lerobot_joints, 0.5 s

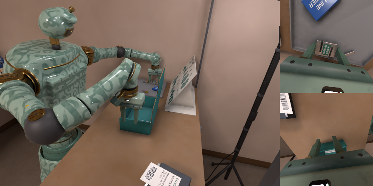R joints 103 32 -75 98 139 -132 25, 528 -137 168, 0 1 -100, -100 1 0, 40. L joints 87 73 -80 67 118 -98 118, 505 589 17, 0 0 -100, -100 -8 0, 63. Torso joints 206. Base. Camera 696 -619 565, -22 85 -47, 97 26 0
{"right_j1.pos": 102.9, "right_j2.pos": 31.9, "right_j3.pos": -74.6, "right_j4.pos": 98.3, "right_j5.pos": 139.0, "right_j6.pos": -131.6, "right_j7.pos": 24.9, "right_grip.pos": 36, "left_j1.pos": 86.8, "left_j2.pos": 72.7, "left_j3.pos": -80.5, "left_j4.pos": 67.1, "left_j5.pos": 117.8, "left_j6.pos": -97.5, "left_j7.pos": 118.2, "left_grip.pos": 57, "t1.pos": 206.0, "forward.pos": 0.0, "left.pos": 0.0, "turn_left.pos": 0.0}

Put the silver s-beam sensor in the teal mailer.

{"right_j1.pos": 102.9, "right_j2.pos": 31.9, "right_j3.pos": -74.5, "right_j4.pos": 98.3, "right_j5.pos": 139.0, "right_j6.pos": -131.6, "right_j7.pos": 24.9, "right_grip.pos": 36, "left_j1.pos": 93.2, "left_j2.pos": 73.9, "left_j3.pos": -78.4, "left_j4.pos": 69.0, "left_j5.pos": 121.8, "left_j6.pos": -108.9, "left_j7.pos": 124.2, "left_grip.pos": 46, "t1.pos": 206.0, "forward.pos": 0.0, "left.pos": 0.0, "turn_left.pos": 0.0}
